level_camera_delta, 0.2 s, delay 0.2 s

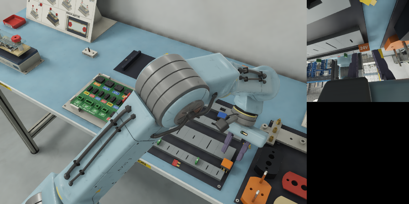R 171 654 410, -34 83 -44, 79 0 -62, 33. Camera 703, -3 74 67, 100 5 0

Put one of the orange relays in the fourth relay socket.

R492516491506496495500
